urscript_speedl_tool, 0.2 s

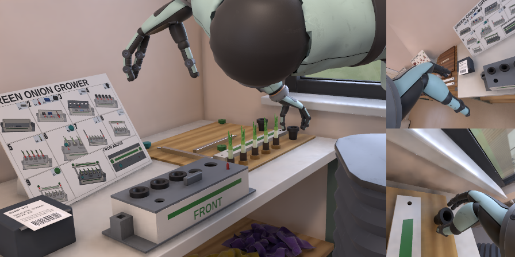R 314 371 1428, 0 100 0, 100 0 10, 51, tips 13 8 105, 20 71 105, 6 71 105. L -52 86 710, 0 100 0, 99 0 -16, 81, tips 13 10 103, 18 -89 104, 3 -90 105. Base. Camera 421, -1 25 97, 100 5 0

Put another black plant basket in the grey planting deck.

speedl(in_tool([-0.001, -0.002, 0.000, 0.00, 0.00, 0.00]), a=5) # right
rq_move(119) # right
set_thumb([0.000, 0.027, 0.000]) # right
set_index([0.000, -0.027, 0.002]) # right
set_middle([0.000, -0.028, 0.000]) # right
speedl(in_tool([0.000, 0.000, 0.000, 0.00, 0.00, 0.00]), a=5) # left
rq_move(0) # left
set_thumb([0.000, 0.000, 0.000]) # left
set_index([0.000, 0.000, 0.000]) # left
set_middle([0.000, 0.000, 0.000]) # left
set_base([0.000, 0.000, 0.00])
